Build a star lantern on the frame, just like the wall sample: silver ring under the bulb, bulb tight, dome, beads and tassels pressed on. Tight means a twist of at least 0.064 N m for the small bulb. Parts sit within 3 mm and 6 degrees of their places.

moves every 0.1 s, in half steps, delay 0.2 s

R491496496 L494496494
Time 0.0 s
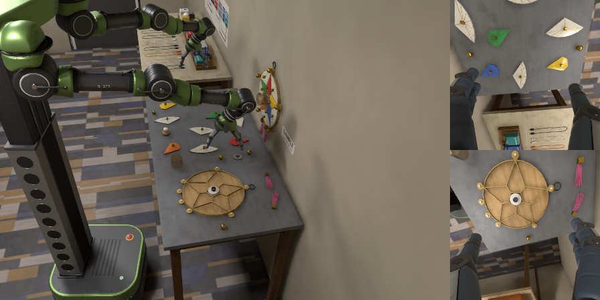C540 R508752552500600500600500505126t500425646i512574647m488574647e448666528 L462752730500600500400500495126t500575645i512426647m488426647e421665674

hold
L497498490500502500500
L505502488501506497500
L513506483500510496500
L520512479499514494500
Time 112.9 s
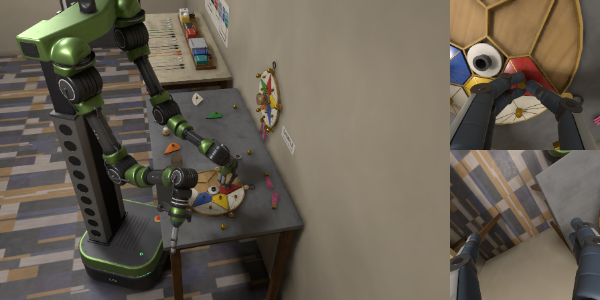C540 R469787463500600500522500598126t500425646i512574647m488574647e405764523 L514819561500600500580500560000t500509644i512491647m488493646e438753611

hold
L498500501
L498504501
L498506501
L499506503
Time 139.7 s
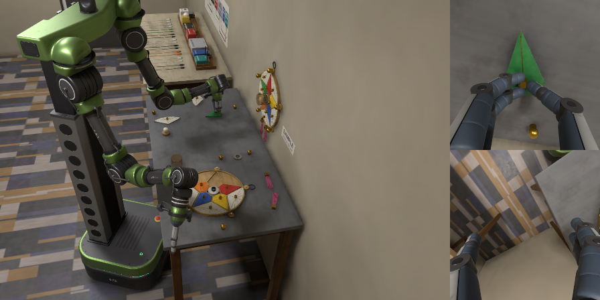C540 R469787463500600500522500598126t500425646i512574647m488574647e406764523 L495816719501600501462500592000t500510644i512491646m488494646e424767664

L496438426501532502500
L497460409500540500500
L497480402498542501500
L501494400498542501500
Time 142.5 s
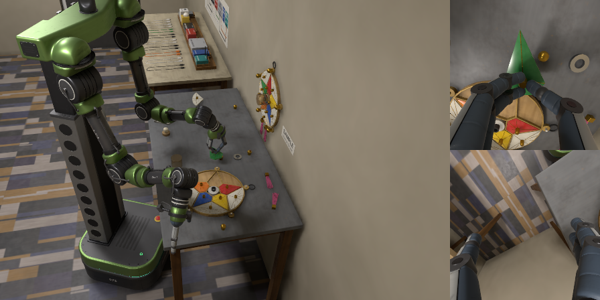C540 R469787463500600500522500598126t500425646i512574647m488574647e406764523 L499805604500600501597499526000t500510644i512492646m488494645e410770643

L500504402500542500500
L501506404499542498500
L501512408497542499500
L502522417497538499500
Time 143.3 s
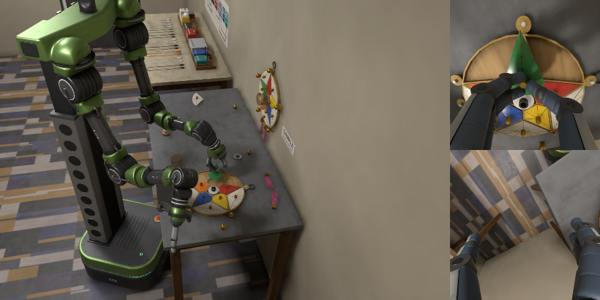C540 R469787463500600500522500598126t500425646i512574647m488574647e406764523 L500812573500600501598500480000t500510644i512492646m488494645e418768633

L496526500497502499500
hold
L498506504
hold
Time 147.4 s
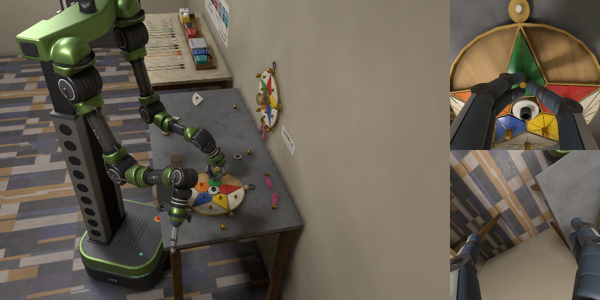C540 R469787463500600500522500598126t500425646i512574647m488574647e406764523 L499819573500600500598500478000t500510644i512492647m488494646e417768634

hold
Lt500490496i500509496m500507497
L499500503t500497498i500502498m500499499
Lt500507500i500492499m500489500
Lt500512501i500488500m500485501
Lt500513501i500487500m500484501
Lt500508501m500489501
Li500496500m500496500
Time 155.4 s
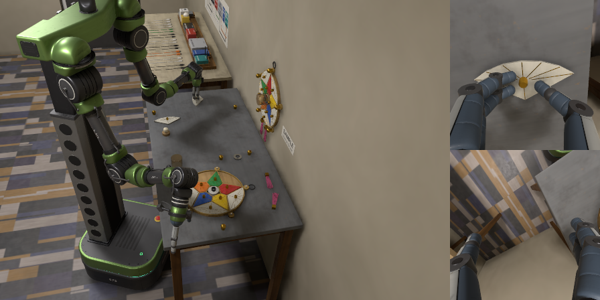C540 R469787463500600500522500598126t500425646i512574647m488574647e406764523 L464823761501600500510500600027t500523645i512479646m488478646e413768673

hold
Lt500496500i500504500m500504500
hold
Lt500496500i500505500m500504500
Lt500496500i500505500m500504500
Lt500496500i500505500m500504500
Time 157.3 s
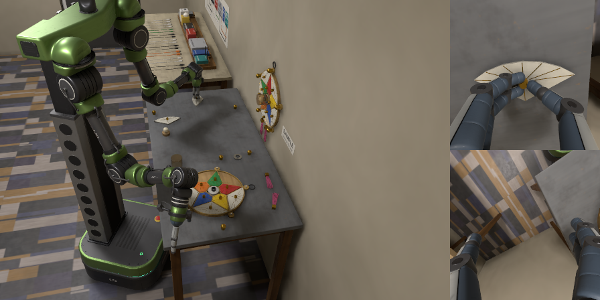C540 R469787463500600500522500598126t500425646i512574647m488574647e406764523 L463823761501600500510500600002t500511644i512492646m488491646e413768673

L500492500
L500480500
L500460500
L499438503
L502422487500502500500
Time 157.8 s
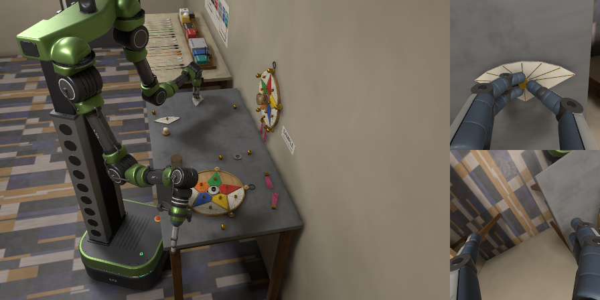C540 R469787463499600500522500598126t500425646i512574647m488574647e406764523 L464820761500600500510500600002t500511645i512492646m488491646e413768673

L506418459500506500500
L508434423498512501500
L506458396498518501500t500489495i500510496m500508497
L505480383500520500500t500487494i500511495m500510496
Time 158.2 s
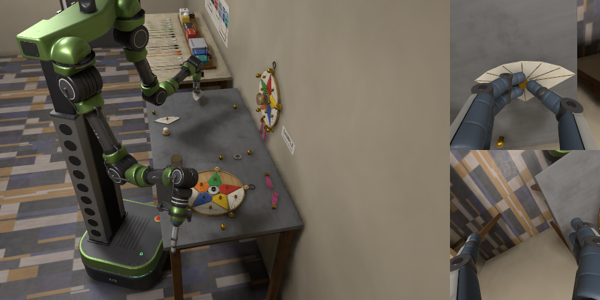C540 R469787463499600500522500598126t500425646i512574647m488574647e406764523 L465809758501600500511500599002t500511645i512492646m488491646e412768670

L505494379500520500500t500486493i500512494m500511495
L506498378500520500500
L511498377498522501500
L515496377497522499500i500511495
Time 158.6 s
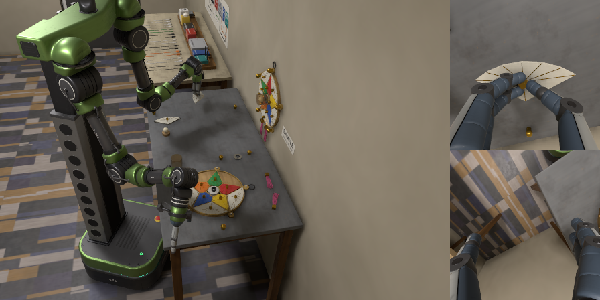C540 R469787463499600500522500598126t500425646i512574647m488574647e406764523 L466805738500600501523499597001t500510644i512493646m488491646e404771658

L514498378497522499500
L514500378497520499500
L512504379498520501500
L513504381499520498500
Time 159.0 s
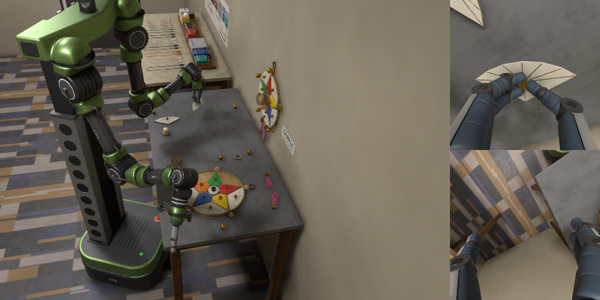C540 R469787463499600500522500598126t500425646i512574647m488574647e406764523 L469805714500600500537500593001t500510644i512493646m488491646e395771649

L513506381499522498500
L513504381497522499500
L513500381497522499500
L512496379498520501500
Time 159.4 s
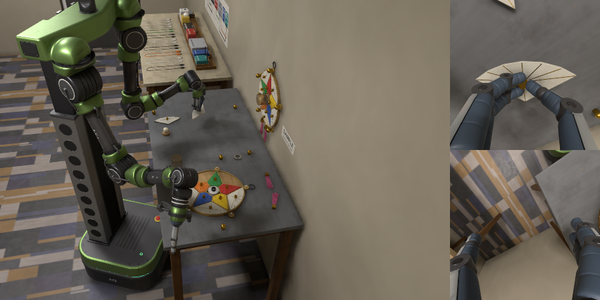C540 R469787463499600500522500598126t500425646i512574647m488574647e406764523 L471805696500600501547499588000t500510644i512493646m488491646e385771645

L513496376498520501500
L513496376497520499500
L511498377497520499500
L511498377497520499500
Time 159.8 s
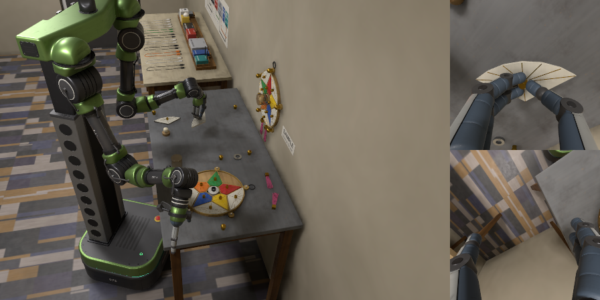C540 R469787463499600500522500598126t500425646i512574647m488574647e406764523 L473805675500600501557500582000t500510644i512493646m488491646e380770649

L513498381497522499500
L516498381497522499500
L516500381498522501500
L515500380498520501500
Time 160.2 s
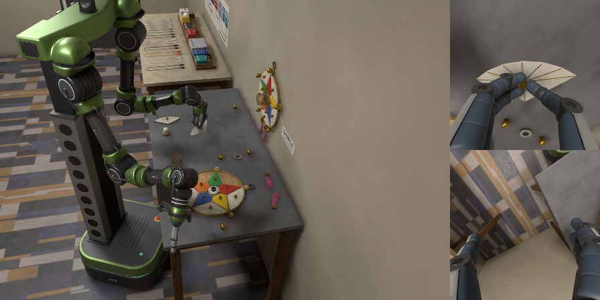C540 R469787463500600500522500598126t500425646i512574647m488574647e406764523 L476805654500600500567500574000t500510644i512493646m488491646e382770654

L514500378498520501500
L511500377498520501500
L510500376497522499500
L509500374497522499500
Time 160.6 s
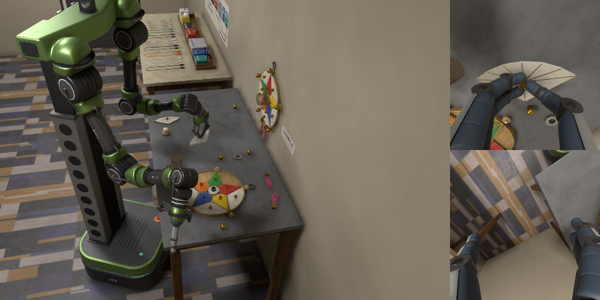C540 R469787463499600500522500598126t500425646i512574647m488574647e406764523 L478805633500600501576500565000t500510644i512493646m488491646e390771655

L511500377498522501500
L512500379498520501500
L513500381498520501500
L511504382497520499500
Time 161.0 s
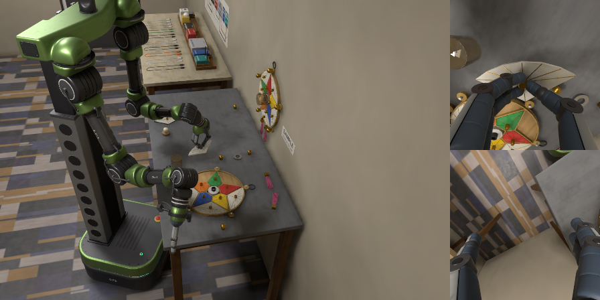C540 R469787463500600500522500598126t500425646i512574647m488574647e406764523 L480805611500600501584500555000t500510644i512493646m488491646e399772650

L510508380497520499500
L508518393498518501500
L507530414498516501500
L504540444
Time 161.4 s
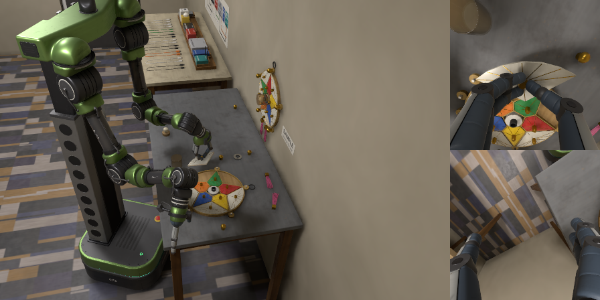C540 R469787463500600500522500598126t500425646i512574647m488574647e406764523 L482806591500600501590500545000t500510644i512493646m488491646e408770640

L500544472497506499500
L499540491
L498534501t500492497i500508497m500507497
L499524503
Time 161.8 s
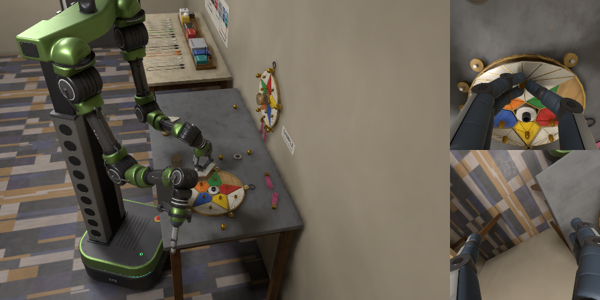C540 R469787463500600500522500598126t500425646i512574647m488574647e406764523 L483813581499600500592500539000t500509644i512493646m488491646e410770637

hold
hold
hold
hold
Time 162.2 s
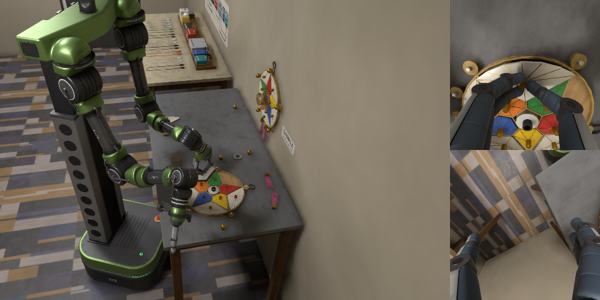C540 R469787463500600500522500598126t500425646i512574647m488574647e406764523 L483817581500600500592500539001t500510644i512493646m488491646e409770638

hold
hold
L499500503
L500500504
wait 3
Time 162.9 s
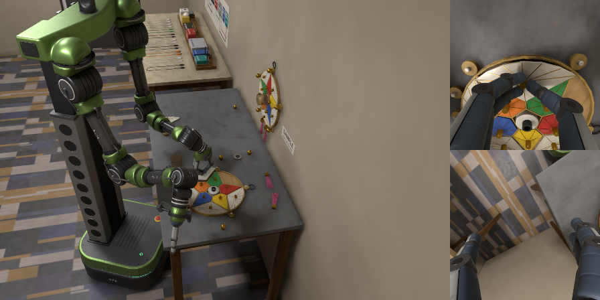C540 R469787463500600500522500598126t500425646i512574647m488574647e406764523 L483817581500600500592500539001t500510644i512493646m488491646e409770638

hold
L496502500502502499500
L496508500502504499500
L496512500
L498512501
L498510501
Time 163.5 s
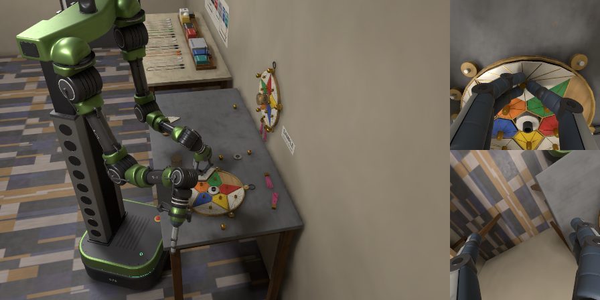C540 R469787463500600500522500598126t500425646i512574647m488574647e406764523 L483818581500600501593500538001t500510644i512493646m488491646e409770638

L500508500
L499506503
L499506503
L499506503
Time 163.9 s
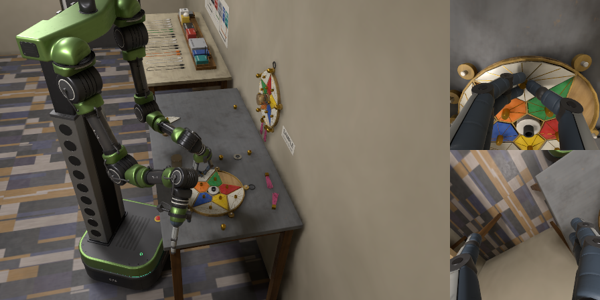C540 R469787463500600500522500598126t500425646i512574647m488574647e406764523 L483820581500600501593500537001t500510644i512493646m488491646e409770638

L499506503
L499504503
Lt500489495i500509496m500508496
L499498503t500488494i500510495m500510496
Lt500486494i500511495m500511496
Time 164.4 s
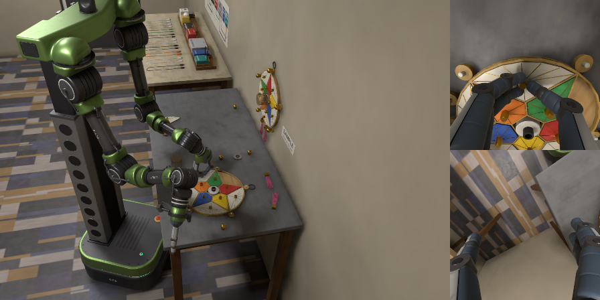C540 R469787463500600500522500598126t500425646i512574647m488574647e406764523 L483821581500600500593500537000t500510644i512493646m488492646e409770638

hold
hold
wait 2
L498500501
L497500502t500490495i500507496m500507496
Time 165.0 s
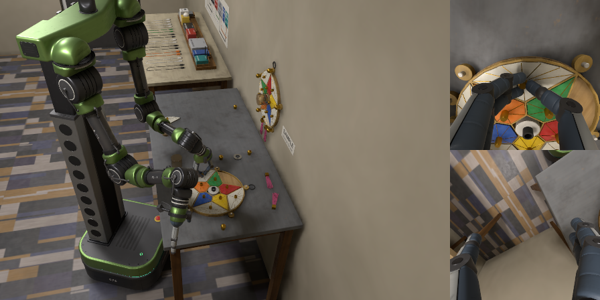C540 R469787463500600500522500598126t500425646i512574647m488574647e406764523 L483821581500600500593500537000t500510644i512493646m488492646e409770638

L497498502t500501499i500497499m500498499
Lt500510501i500488500m500489500
Lt500512501i500486501m500488501
Lt500513501i500486501m500487501
L498498501t500506501i500493501m500493501
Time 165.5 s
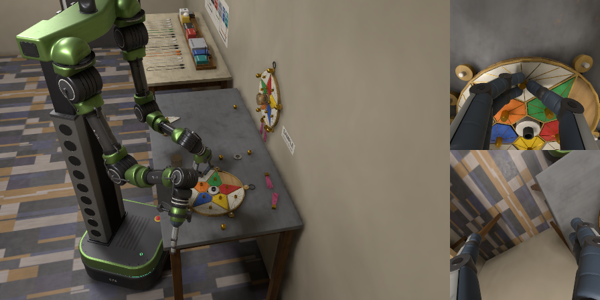C540 R469787463500600500522500598126t500425646i512574647m488574647e406764523 L483821581500600500593500537015t500517645i512485646m488484646e409770638

Lm500498500
hold
Li500501500
hold
hold
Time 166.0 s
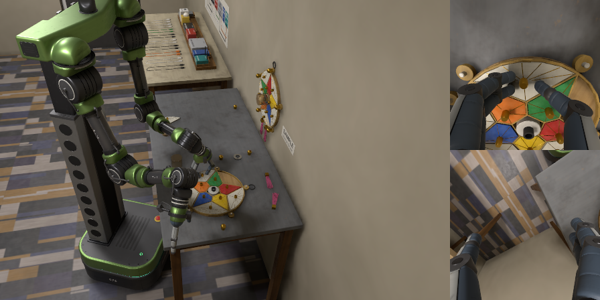C540 R469787463500600500522500598126t500425646i512574647m488574647e406764523 L483821581500600500593500537027t500523646i512479647m488478646e409770638

L498486501
L497470502
L494452510500498500500
L494442525500496500500
L488444558500488500500
L484456591500482500500
